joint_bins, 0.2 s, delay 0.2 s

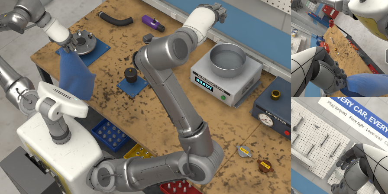R joints 139 79 -54 89 88 -98 41, 447 -311 1758, 58 9 -81, 81 7 59, 47, tips 13 19 134, 25 82 135, 6 83 135, -11 84 131. L joints 108 109 -42 133 151 -78 -25, 322 257 1389, 31 6 -95, -5 100 5, 0, tips 16 -35 135, 25 -49 134, 8 -52 135, -11 -52 132. Torso joints 765. Camera -255 -811 2597, 40 45 -80, 68 -73 -7

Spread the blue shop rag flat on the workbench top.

128 128 128 128 128 128 128 115 128 128 128 128 128 128 128 128 128 128 128 128 127 128 128 129 128 129 128 0 128 128 128 128 128 128 128 128 128 128 128 128 144
